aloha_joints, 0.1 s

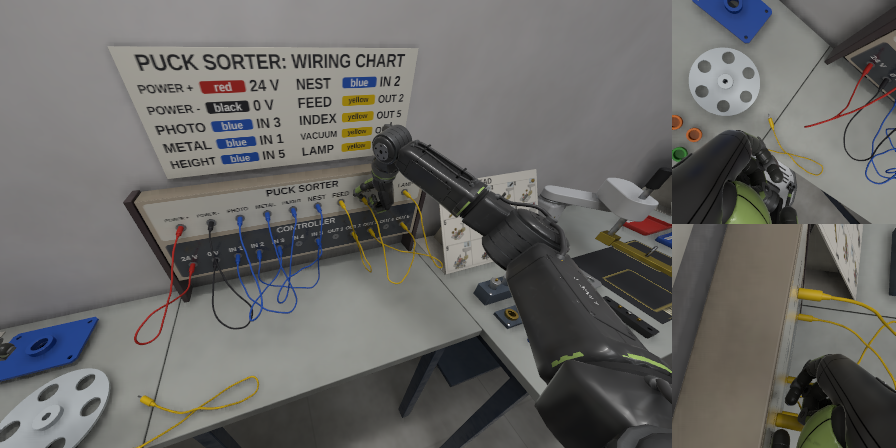R joints 82 39 -62 72 64 -93 142, 654 -273 253, 52 50 -69, -12 -76 -64, 13, tips 17 28 106, 17 69 107, 6 43 70, -10 41 63, -22 39 57. L joints 62 90 -37 117 119 -90 105, 349 297 328, -5 -87 -49, -37 -44 82, 14, tips 17 -26 107, 17 -67 107, 6 -44 74, -10 -40 66, -21 -39 60. Torso joints 474. Base. Head -17 36. Camera 107 -25 608, 77 -24 -59, -29 -96 0
[1.087, 1.571, -0.645, 2.036, 2.070, -1.563, 1.840, 0.14, 0.017, -0.026, 0.107, 0.017, -0.067, 0.107, 0.006, -0.044, 0.074, -0.010, -0.040, 0.066, -0.021, -0.039, 0.060, 1.440, 0.674, -1.087, 1.250, 1.111, -1.629, 2.477, 0.14, 0.017, 0.028, 0.106, 0.017, 0.069, 0.107, 0.006, 0.043, 0.070, -0.010, 0.041, 0.063, -0.022, 0.039, 0.057, 0.474, 0.000, 0.000, 0.000, -0.297, 0.627]

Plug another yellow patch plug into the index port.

[1.087, 1.570, -0.645, 2.035, 2.070, -1.563, 1.840, 0.14, 0.017, -0.027, 0.107, 0.017, -0.067, 0.107, 0.006, -0.044, 0.075, -0.010, -0.040, 0.066, -0.021, -0.039, 0.060, 1.441, 0.673, -1.086, 1.247, 1.111, -1.628, 2.475, 0.16, 0.019, 0.025, 0.107, 0.017, 0.068, 0.107, 0.006, 0.043, 0.074, -0.010, 0.041, 0.064, -0.021, 0.040, 0.058, 0.474, 0.000, 0.000, 0.000, -0.297, 0.627]
